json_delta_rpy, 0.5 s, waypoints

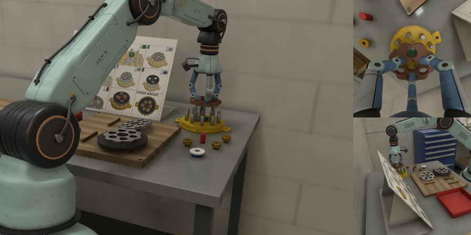R 481 -367 95, 0 0 -100, 100 9 0, 34, tips 0 -25 146, 22 12 146, -22 13 146. Base. Camera -703 -244 409, 95 -3 -31, -1 -100 6

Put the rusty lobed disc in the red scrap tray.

{"arm": {"position": {"x": -4.9, "y": 34.0, "z": 25.7}, "grip": 0.14, "thumb": {"thumb_x": 0.0, "thumb_y": 23.1, "thumb_z": -11.3}, "index": {"index_x": -28.0, "index_y": -16.7, "index_z": -17.4}, "middle": {"middle_x": 28.4, "middle_y": -16.6, "middle_z": -17.5}}, "base": {"forward": -0.1, "left": -0.1, "turn_left": 0.0}}
